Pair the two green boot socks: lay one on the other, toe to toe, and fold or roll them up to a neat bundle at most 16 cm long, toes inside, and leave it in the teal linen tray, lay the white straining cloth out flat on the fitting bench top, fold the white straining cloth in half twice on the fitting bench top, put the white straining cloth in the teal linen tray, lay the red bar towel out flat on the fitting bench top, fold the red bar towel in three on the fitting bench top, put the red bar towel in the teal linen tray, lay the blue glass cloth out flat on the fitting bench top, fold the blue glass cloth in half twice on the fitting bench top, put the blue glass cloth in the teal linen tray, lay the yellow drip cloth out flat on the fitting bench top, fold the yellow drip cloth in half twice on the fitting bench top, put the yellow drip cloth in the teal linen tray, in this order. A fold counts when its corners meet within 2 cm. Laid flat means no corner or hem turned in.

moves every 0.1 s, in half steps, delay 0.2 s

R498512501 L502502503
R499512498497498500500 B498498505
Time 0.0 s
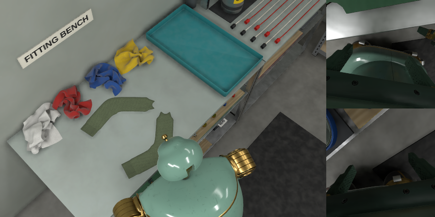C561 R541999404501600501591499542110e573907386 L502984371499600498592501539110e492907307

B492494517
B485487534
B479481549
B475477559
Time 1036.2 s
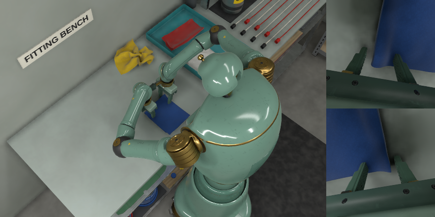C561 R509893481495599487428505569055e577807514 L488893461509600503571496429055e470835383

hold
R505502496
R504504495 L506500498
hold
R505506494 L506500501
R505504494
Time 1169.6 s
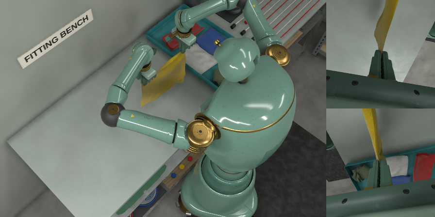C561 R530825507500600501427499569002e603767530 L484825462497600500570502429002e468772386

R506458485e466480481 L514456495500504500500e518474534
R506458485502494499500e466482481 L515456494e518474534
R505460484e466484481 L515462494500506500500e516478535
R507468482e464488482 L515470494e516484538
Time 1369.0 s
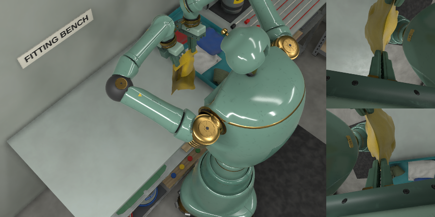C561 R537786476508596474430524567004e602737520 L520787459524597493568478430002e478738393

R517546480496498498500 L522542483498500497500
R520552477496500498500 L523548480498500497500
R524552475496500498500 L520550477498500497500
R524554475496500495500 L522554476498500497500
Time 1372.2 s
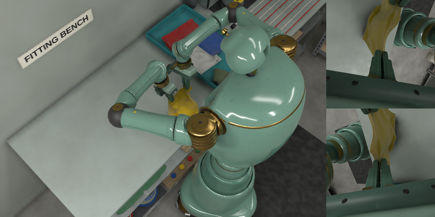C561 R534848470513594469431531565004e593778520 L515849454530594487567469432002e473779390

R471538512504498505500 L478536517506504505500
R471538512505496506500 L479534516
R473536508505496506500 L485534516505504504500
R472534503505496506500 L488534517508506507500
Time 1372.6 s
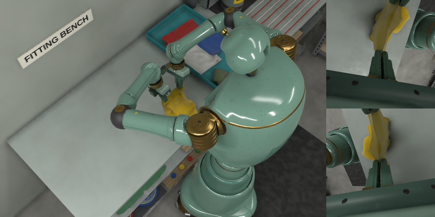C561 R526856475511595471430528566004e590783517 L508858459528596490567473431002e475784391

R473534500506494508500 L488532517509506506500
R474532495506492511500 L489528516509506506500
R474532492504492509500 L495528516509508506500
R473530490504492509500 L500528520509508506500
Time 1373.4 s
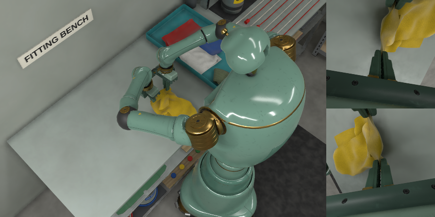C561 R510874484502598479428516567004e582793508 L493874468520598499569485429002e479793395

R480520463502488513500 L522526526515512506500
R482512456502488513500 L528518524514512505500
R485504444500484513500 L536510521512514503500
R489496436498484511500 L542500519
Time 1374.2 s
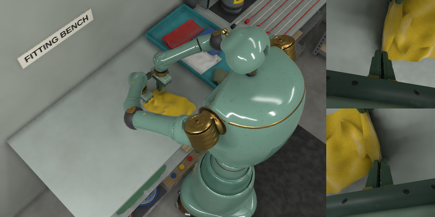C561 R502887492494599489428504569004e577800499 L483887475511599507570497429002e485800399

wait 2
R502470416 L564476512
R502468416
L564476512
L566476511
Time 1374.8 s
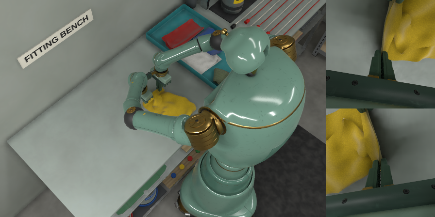C561 R502887492494599489428504569004e577800499 L483887475510599507570497429002e485800399

hold
hold
R500474420493484508514
R497476422493484508517
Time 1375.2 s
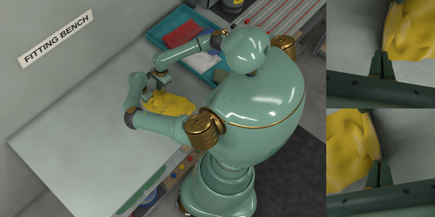C561 R502886492494599489428504569004e577799499 L483887475510599507570497429002e485800399

R496480425494484509500
R495480426494484512529
R494476432498486514500
R493474435498488514504
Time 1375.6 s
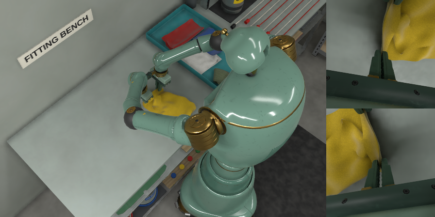C561 R501887493492599490428502569022e577800498 L483887475510599507570497429002e485800399

R493474438498488514500e468502461
R496476438500488513503
R496474435498488511500
R500476430496490508500
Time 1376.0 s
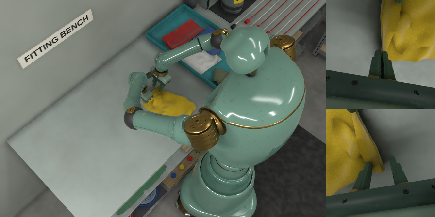C561 R499888496486599494428494569040e578799500 L483887475510599507570497429002e485800399

hold
R503478425
hold
hold
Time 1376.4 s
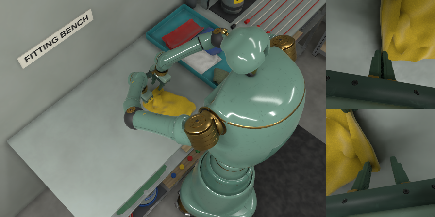C561 R498887497483599497428489569040e578798501 L483887475510599507570497429002e485800399

hold
hold
R505478421
R505480421
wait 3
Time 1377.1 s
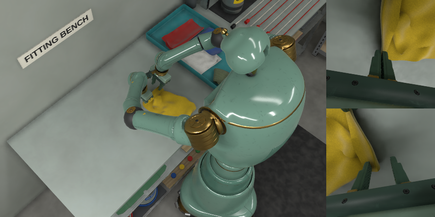C561 R498887498483599497428490569040e578798501 L483887475510599507570497429002e485800399

R510468427492490503504
R515456431493492500500
R522444436493494498500
R530438437494494495500
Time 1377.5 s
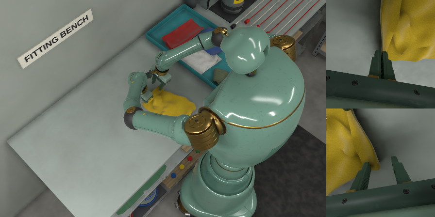C561 R499886498484599498428489569044e579798502 L483887475511599507570497429002e485800399

R538434441494494495500
R542432443494496495506
R545436444492500493500
R547440442492502493503
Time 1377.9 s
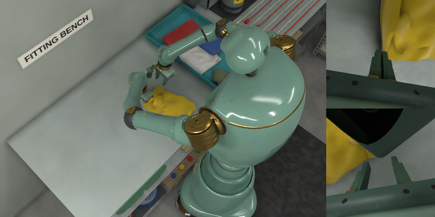C561 R504876499488599499431492572050e583792509 L483887475511599507570497429002e485800399

R553442440494504495500
R557442439496506495503e496476505
R561448441495506494500
R563456445497506492500
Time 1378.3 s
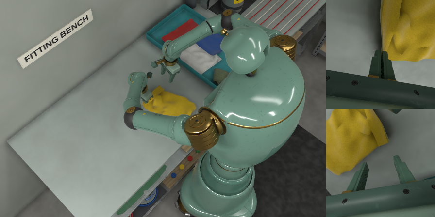C561 R513864496491600498439496579056e588785516 L483887475511599507570497429002e485800399

R562466446497506492500
R556474448496506495504
R546480455496504495500
R536484465499502496500
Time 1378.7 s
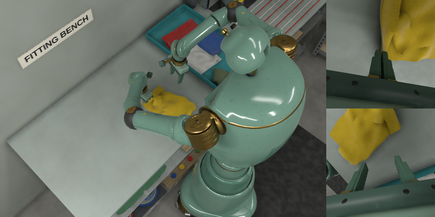C561 R524856489494600497446500584060e593777520 L483887475511599507570497429002e485800399

R523490478
hold
hold
hold
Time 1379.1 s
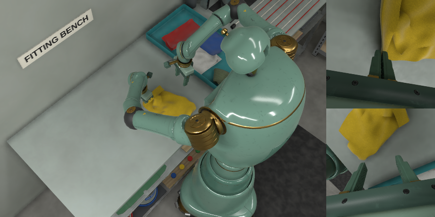C561 R529853484496600496448501585060e594774522 L483887475510599507570497429002e485800399

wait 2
R504502495
R502502496
hold
R504502495
hold
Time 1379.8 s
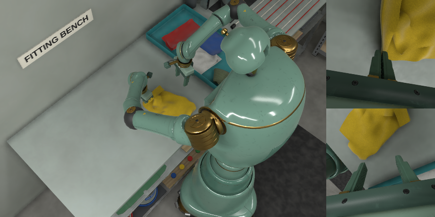C561 R529853484496600496448502585060e594774522 L483887475510599507570497429002e485800399

hold
L564480512
L564482512
L565484513
L563486517
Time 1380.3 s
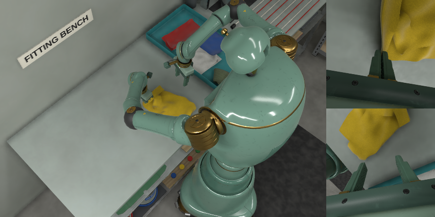C561 R529853484496600496448502585060e594774522 L483887475510599507570497429002e485800399

L564486522
L566482525508516497520
L565478526511516502500
L562476529514516505512
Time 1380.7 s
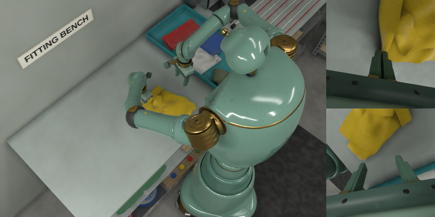C561 R529853484496600496448502585060e594774522 L482889476510599506570497429002e487801401

L560474530514516505500
L562474529512514503504
L562474526512514503500
L564474525513514500500
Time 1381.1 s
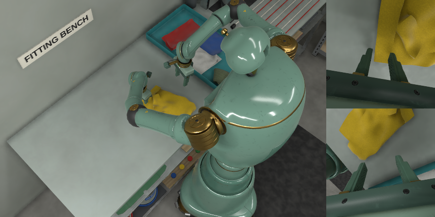C561 R529853484496600496448502585060e594774522 L480890479504599509570504429034e488801402

L566474521512512499500
L569476518
hold
L575476516508514494505
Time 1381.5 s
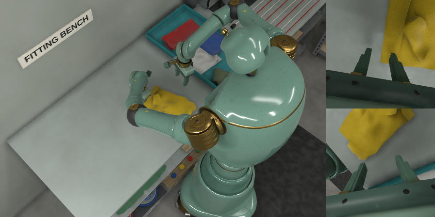C561 R529853484496600496448502585060e594774522 L477889481498599513570511430038e488801402

hold
L576476515507512492497
hold
hold
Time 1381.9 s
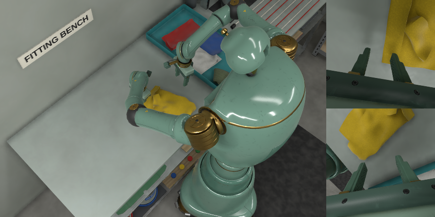C561 R529853484496600496448502585060e594774522 L477889481497599514570512429043e488801402

hold
hold
hold
L574474515
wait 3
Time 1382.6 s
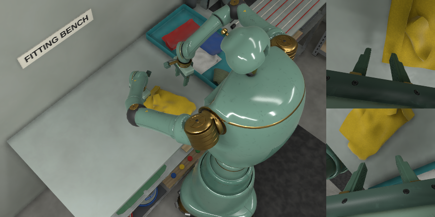C561 R529853484496600496448502585060e594774522 L477889481497599513570512430040e488801402

R504496495500504500503 L572468509505514494500
R502492496500510500497 L566458501e521494534
R500488500502516499500 L558450491
R498486501502520499497 L553444487504516492500
R496484498502526499500 L550440480
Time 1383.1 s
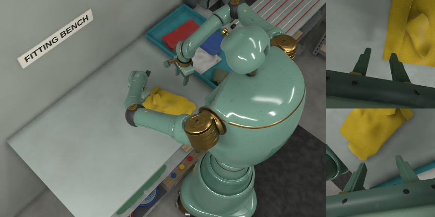C561 R529852485496600496451502587057e594774522 L476887480497599513570512430040e486799401

R495482496502528499497 L548436477503516490500
R497484492502526499500 L543436470
R499484488502526499496 L539438468501514492500
R499486488502526499500 L536440468501514492500
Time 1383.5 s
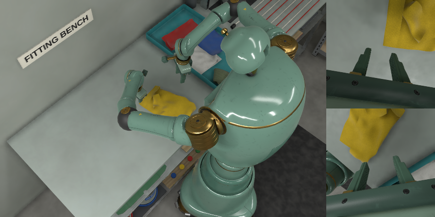C561 R527849486496600497469502595051e593770522 L472878474498599513570510429040e479794393

R497486490502526499500 L533442468
R497488490502524499500 L531442464502512493500
R498488487502524499500 L527444462501512492500
R496488485502526499500 L527446462501512492500
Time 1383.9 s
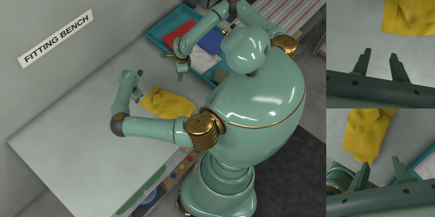C561 R525846486496600499489501599047e591767521 L469867466501599513570508429040e474788384

R494488485502526499496 L528450464502512493500
R491490484502524499500 L525450464502512493500
R492492483502524499500 L520452463
R494494482500522500500 L520454463501510494500
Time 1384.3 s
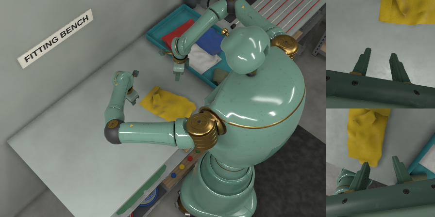C561 R523843485497600500509500600047e588763519 L466857458504599513571506429040e470783374

R495494484500520500500 L522458466501510494500
R496494485502516499500 L526466471501510494500
R500496487502510499500 L527476480
R503498488500504500503 L529486488
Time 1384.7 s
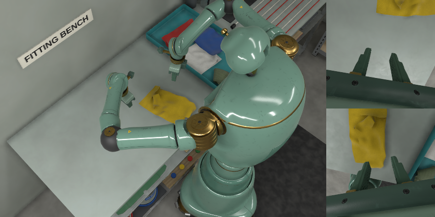C561 R520842483498600501527500596043e585761517 L463849450508599513570504429040e469778365

hold
R506500491500498500497
hold
hold
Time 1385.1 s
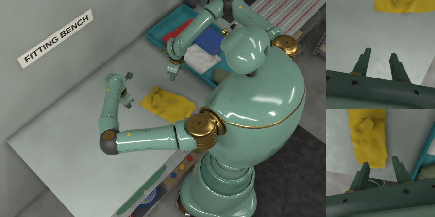C561 R519841482498600501533500595046e584760516 L463846447509599513570503429040e469777362

hold
L528496501
hold
L528498501
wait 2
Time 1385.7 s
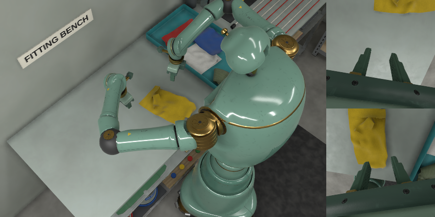C561 R519841482498600501532500595043e584760516 L463846447509599513570503429040e469777362

L527496500
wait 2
R505510494e484536492 L527504500e502524556
R505524494e484552495 L527520500e501546554
R504540495e482568499 L524536499500506500500e501568554
R502550496500500500500e482578499 L520548500e501578554
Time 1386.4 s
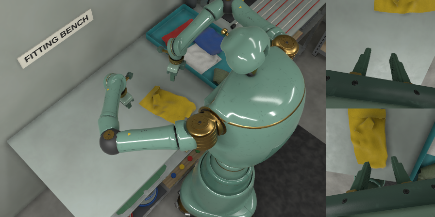C561 R519842482498600501532500595043e584760516 L463847447509599513570503428040e468778362

R500550497e480576500 L518546501e501574554
R503542498e482570499 L520538500502506499500e497566552
R504542495e480570500 L520538500502504499500e497564552
R502540496e480570500 L517538500e496564551
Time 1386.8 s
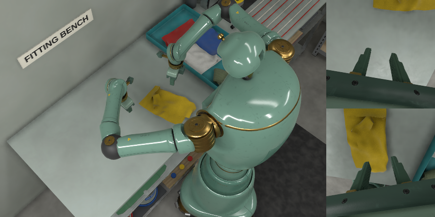C561 R519852483498600501532500595043e582770517 L463857447509599512570502429040e468790362

R500540497e481568502 L514536499e496564551
R502540496e481568502 L514538499e495564549
R502540496e481568502 L513538500501504502500e495564549
R502538496e482564503 L512536499501502502500e495564549
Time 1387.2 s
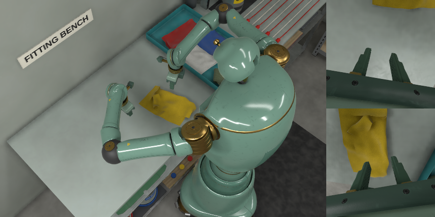C561 R519861483498600501532500595043e581779519 L463866447510599512570502429040e467801362

R503528498e484556505 L512524499e492558546
L512508499
R502502496
hold
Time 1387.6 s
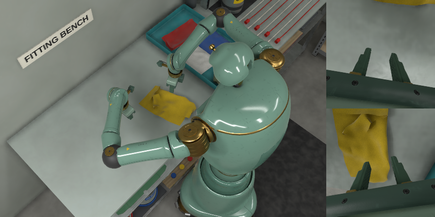C561 R519868483498600501532500595043e579787522 L463873447509599513570503429040e465811362

L514500499
hold
hold
R501502494501504502500
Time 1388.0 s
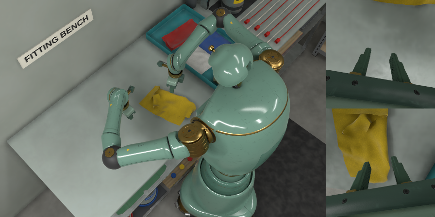C561 R519868483498600501532500595043e579787522 L463873447509599513570503429040e465811362

R497504492500510500500
R490506490502516499500
R484510489502522499500
R480512487500528500500
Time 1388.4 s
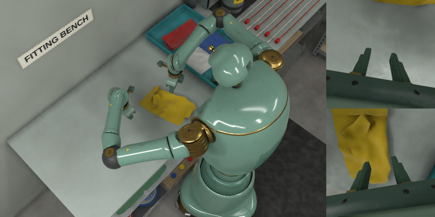C561 R518869483498600501535500594043e579787521 L463873447509599513570503429040e465811362

R478514484499530498500
R476514485499532498500
R478512487500532500500
R480512490500532500500
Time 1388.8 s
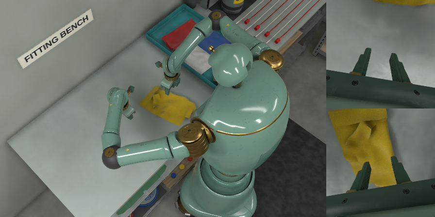C561 R514871481500600501553499585043e574788518 L463873447509599513570503429040e465811362

R482514489500532500500
R480516487500532500500
R479516486500530500500
R480516487500530500500
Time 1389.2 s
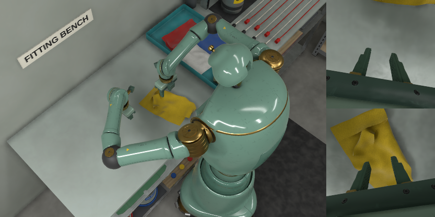C561 R509874479501600500572499570043e569789514 L463873447509599513570503429040e465811362

R482516486501530502500
R485514486501530502500
R488514487501532502500
R488514487500530500500
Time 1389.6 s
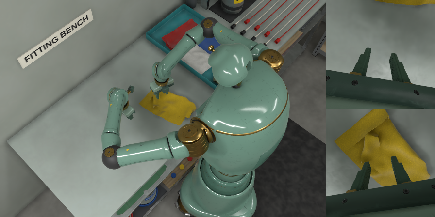C561 R504878477502600500586499551043e565791509 L463873447509599513570503429040e465811362

R490514487500526500500
R495512486501520502500
R499510488501514502500
R502506489500508500500
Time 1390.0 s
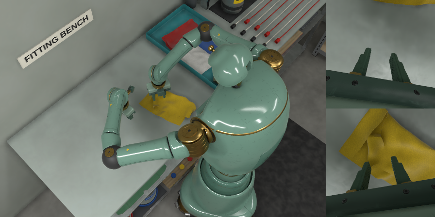C561 R500881476502600499595498531043e562792505 L463873447509599513570503429040e465811362

hold
hold
R507506490500496500503
R507512490500496500497
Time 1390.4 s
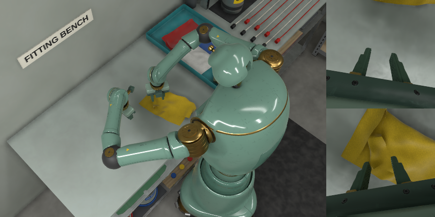C561 R499883476502600500597499523043e561793504 L463874447509599513570503429040e465811362

R506520488500496500500
R505524486500494503500
R506528485500494503496
R507526490
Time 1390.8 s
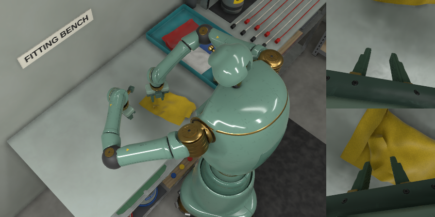C561 R498885476502600500597499523040e560795503 L463873447509599513570503429040e465811362

R507520490500496500500
R509514488
hold
R510502487
